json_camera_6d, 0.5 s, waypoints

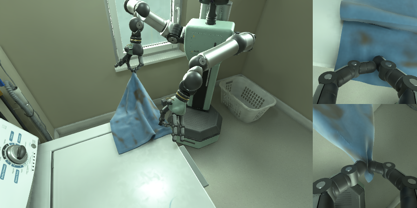R -125 -191 991, -10 92 37, -94 -21 28, 1, tips 0 -7 142, 23 103 128, 0 12 143, -23 103 128. L 34 95 787, -47 80 36, -48 -58 66, 0, tips 0 20 147, 23 -103 128, 0 7 134, -23 -104 128. Camera 1537, -3 -74 -67
{"right": {"position": [-0.125, -0.191, 0.991], "rotation": [-0.332, 0.318, -0.888, -0.938, -0.209, 0.276], "gripper": 0.001, "thumb": [0.000, -0.007, 0.142], "index": [0.023, 0.103, 0.128], "middle": [0.000, 0.012, 0.143], "ring": [-0.023, 0.103, 0.128]}, "left": {"position": [0.034, 0.095, 0.787], "rotation": [-0.739, -0.142, -0.658, -0.478, -0.578, 0.662], "gripper": 0.000, "thumb": [0.000, 0.020, 0.147], "index": [0.023, -0.103, 0.128], "middle": [0.000, 0.007, 0.134], "ring": [-0.023, -0.104, 0.128]}}

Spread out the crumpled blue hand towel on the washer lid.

{"right": {"position": [-0.125, -0.190, 0.990], "rotation": [-0.332, 0.319, -0.888, -0.938, -0.210, 0.276], "gripper": 0.000, "thumb": [0.000, 0.007, 0.135], "index": [0.023, 0.105, 0.127], "middle": [0.000, -0.005, 0.135], "ring": [-0.023, 0.105, 0.127]}, "left": {"position": [0.037, 0.105, 0.788], "rotation": [-0.743, -0.137, -0.655, -0.485, -0.565, 0.668], "gripper": 0.044, "thumb": [0.000, 0.047, 0.143], "index": [0.023, -0.103, 0.128], "middle": [0.000, -0.019, 0.146], "ring": [-0.023, -0.103, 0.129]}}
